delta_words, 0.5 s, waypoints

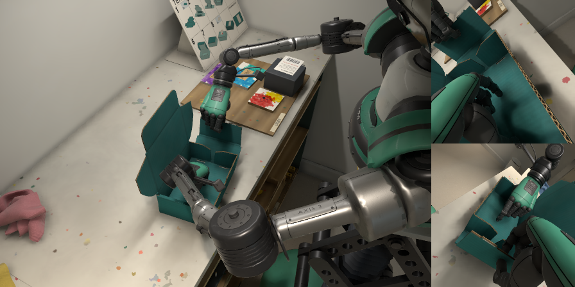R 30 816 895, -2 100 -6, -33 -7 -94, 0, tips 17 33 108, 20 46 106, 6 45 63, -10 43 56, -22 42 51. L -27 891 712, -1 100 0, -35 0 -94, 48, tips 12 -3 124, 15 -90 124, 6 -43 74, -10 -40 66, -21 -39 60. Base. Camera 906, 2 70 72, 100 -2 0

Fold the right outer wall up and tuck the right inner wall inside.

R left 19 up 21 near 49 tipaway 0t501510491i503486489m500500500r500501500l500500500 L down 17 near 5 tipnear 1 close 3t499498500i500502501m500500500r500500500l501500500 B500500499
